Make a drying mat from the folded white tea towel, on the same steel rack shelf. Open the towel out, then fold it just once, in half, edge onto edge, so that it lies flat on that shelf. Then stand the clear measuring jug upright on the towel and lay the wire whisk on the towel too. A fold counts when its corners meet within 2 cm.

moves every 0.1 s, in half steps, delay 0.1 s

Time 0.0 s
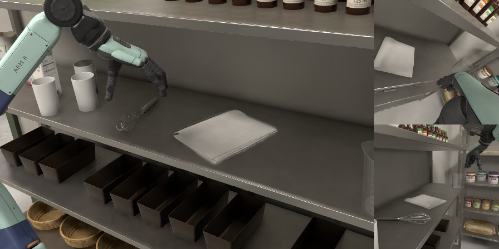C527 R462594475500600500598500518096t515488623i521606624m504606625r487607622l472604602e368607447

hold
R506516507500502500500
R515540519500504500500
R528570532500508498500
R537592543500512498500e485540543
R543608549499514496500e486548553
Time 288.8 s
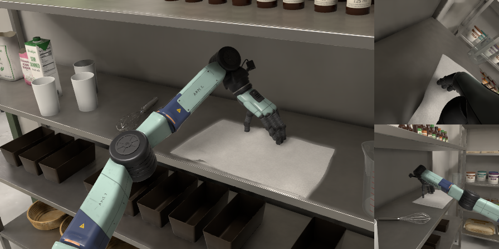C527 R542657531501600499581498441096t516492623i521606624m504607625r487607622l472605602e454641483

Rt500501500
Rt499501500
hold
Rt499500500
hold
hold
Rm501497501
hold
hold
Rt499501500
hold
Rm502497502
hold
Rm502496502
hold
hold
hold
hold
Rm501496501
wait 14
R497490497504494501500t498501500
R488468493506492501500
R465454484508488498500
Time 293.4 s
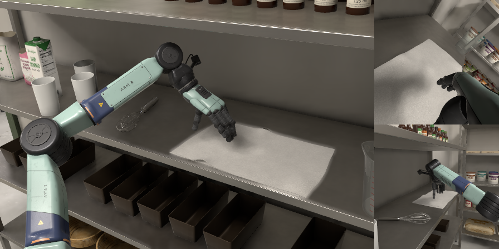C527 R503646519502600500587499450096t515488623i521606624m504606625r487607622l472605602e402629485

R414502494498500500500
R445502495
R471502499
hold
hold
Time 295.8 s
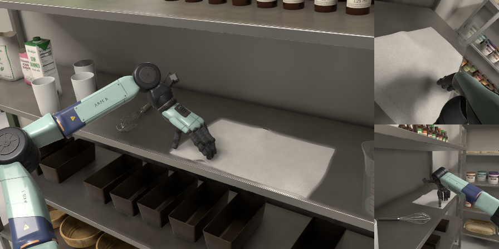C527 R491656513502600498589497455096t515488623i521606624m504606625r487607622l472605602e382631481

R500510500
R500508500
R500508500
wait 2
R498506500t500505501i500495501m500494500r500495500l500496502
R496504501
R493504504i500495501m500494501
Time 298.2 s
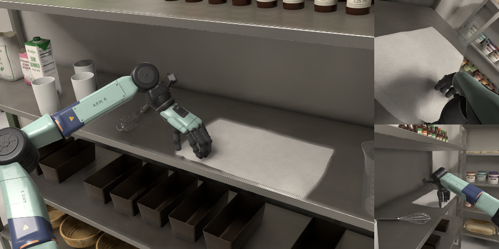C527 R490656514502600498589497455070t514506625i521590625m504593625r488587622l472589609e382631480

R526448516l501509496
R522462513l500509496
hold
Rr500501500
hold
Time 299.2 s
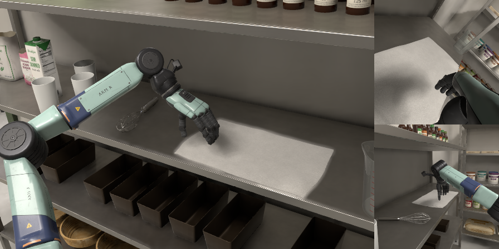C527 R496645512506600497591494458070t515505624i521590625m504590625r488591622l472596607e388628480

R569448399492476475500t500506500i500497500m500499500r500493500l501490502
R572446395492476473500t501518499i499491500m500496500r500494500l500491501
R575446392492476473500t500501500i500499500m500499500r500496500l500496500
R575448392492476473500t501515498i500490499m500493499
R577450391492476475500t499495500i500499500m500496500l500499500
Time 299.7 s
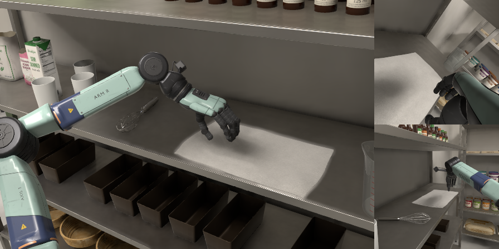C527 R510635493522597494594477473048t516518624i521580626m504582625r488580622l472582609e385621474

R579454391494476477500m500498500
R583456390497476478500e523434441
R582458388499476480500e531428431
R583458390499476480500
R583458390499476480500
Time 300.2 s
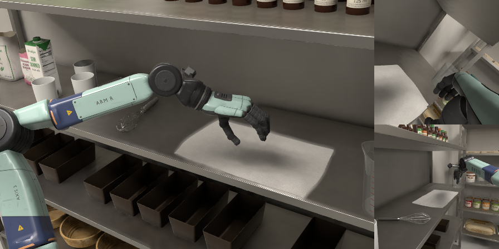C527 R527625472537593497592463489049t515515624i521579626m504579625r488580622l472582609e388609464

R583458390499476480500
R585460389499478480500
R590462396498478482500
R597468407498480484500
R594478430499484488500
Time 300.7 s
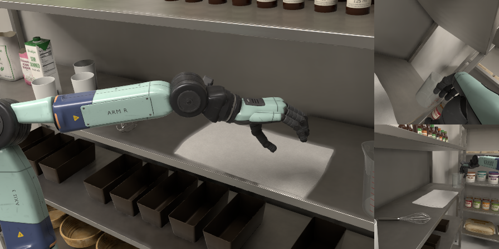C527 R544617451548588503588452504049t515515624i521579626m504579625r488580622l472582609e398593442

R588484454
R582490474501494494500
R580492483501496494500
R583494484501496494500e578502506
R585494486501496496500e580510526
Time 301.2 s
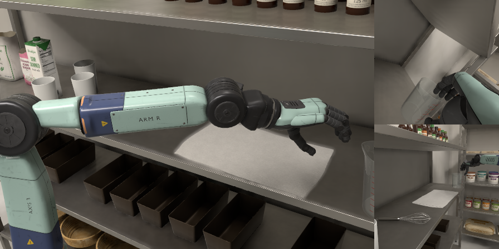C527 R561614443552585505585448510049t515515624i521579626m504579625r488580622l472582609e415586427

R585496486501496496500e582516534
R581498487501496498500e581518528
R565500487501496498500e563514516
R541500492
R519500495
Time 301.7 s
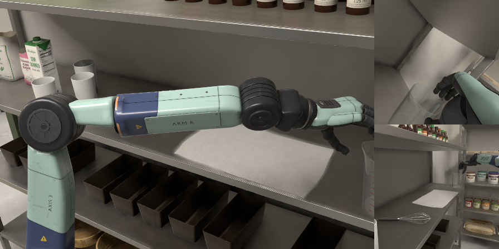C527 R576614440553584507583446512049t515515624i521579626m504579625r488580622l472582609e430588432

hold
hold
hold
hold
R507516503500500508500
R514532505498500519500
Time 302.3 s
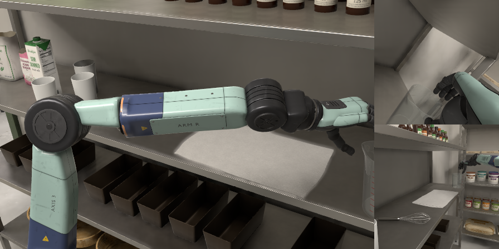C527 R578614440554584508583446512049t515515624i521579626m504579625r488580622l472582609e432589432

R518546506498500525500
R519552504496502526500
R515554505497500523500
R515556505496500519500
R513556501497500515500
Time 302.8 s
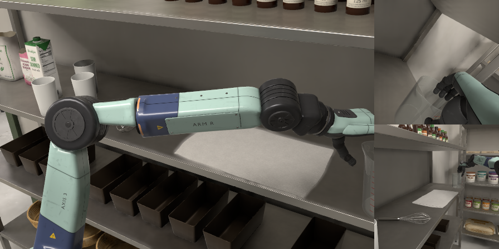C527 R581623441540591506590459513049t515515624i521579626m504579625r488580622l472582609e439592438

R511552502499500513500
R506538501
hold
hold
hold
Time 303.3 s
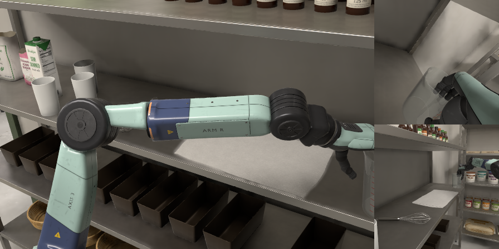C527 R582631441534594506593465513049t515515624i521579626m504579625r488580622l472582609e444595440

hold
Rt500505500i500495500m500495500r500495500l500495500
hold
Ri500494500m500495500r500495500
Rt500504500i500494500m500495500r500494500l500495500
Ri500494500m500495500r500494500l500495500
Rt500503500i500494500m500495500r500494500l500499500
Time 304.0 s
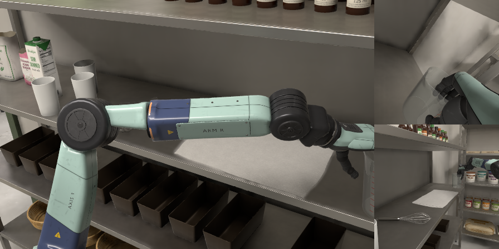C527 R582631441534594506593465513038t515520624i521572626m504573625r488573622l472576609e444595440

Rt500503500i500494500m500495500r500494500l500502500
Rt500504500i500494500m500495500r500494500
Rt500504500i500494500m500495500r500494500
Rt500504500i500494500m500495500r500494500
Rt500504500i500494500m500495500r500494500
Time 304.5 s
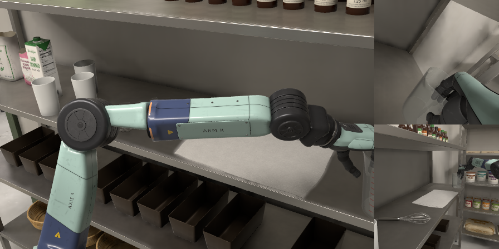C527 R582631441534594505593465513024t515525624i521563626m504565625r488564622l472576609e444595440

Rt500504500i500494499m500495500r500494500
Rt500504500i500493499m500495500r500494499
Rt500504500i500494500m500495500r500498499
Rt500504500m500495500
Rt500504500i500497500m500495500r500501500
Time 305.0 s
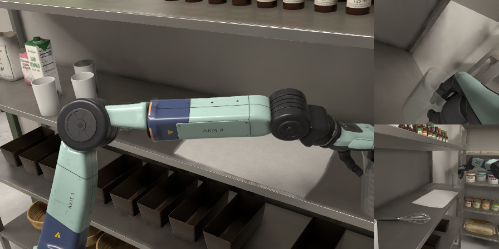C527 R582631441534594506593465513010t515531624i521554625m504558625r488556622l472576609e444595440

Rt500504500m500495500
Rt500501500m500498500
Rt501512496i499492497m500498498r500499500l500499500
Rt502524490i499486494m500496497r500497499
Rt504533484i498481491m501493496r500496498l500498500
Rt504530485i498481490r501495498
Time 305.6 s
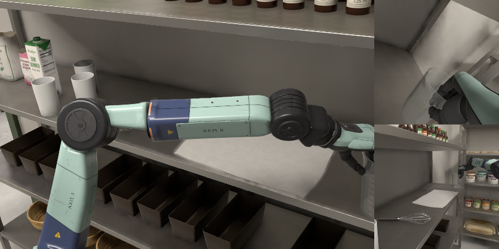C527 R582631441534594505593466513000t516536623i521551625m504551624r487556622l472575609e444595440

Rt503530486i497480490m501493497l500498500
Rl500498500
hold
Rl500498500
hold
R500496500
R498478500499500496500
R495460505500500492500i497479490l500498500
R485448516499498488500
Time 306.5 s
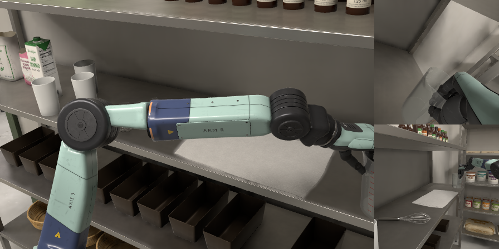C527 R582631441534594505593466513000t516537623i521551625m505551624r488556621l472572609e444595440

R475448533501494487500
R462464554500490490500l500498500
R452480573501484494500e451482485
R445492589500482498500e449482485
R442498592500480500500t503530485l500498500
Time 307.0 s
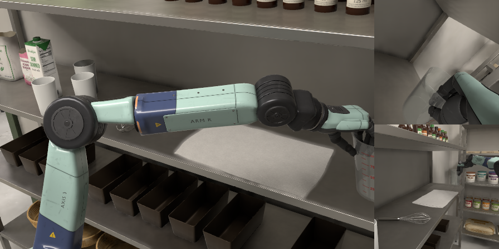C527 R577622449540591507590459517000t516537624i522551626m505550624r488555621l472569609e437592439

R439500599500478500500
R439502597500478500500
R439500599500478500500
R439500597500478500500r500497499l501498500
R439500599500478500500
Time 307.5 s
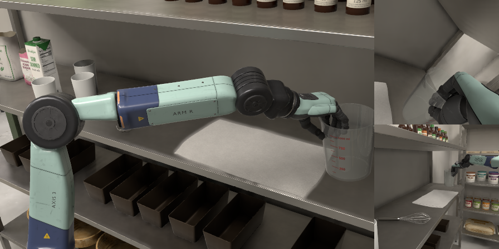C527 R566622467539591512586459530000t516537623i522551626m505550624r488555621l472568609e428590437

R439500597500478500500
R441500596502480500500
R442500594502480500500
R448500584500482500500
R457500570500484500500e488498495
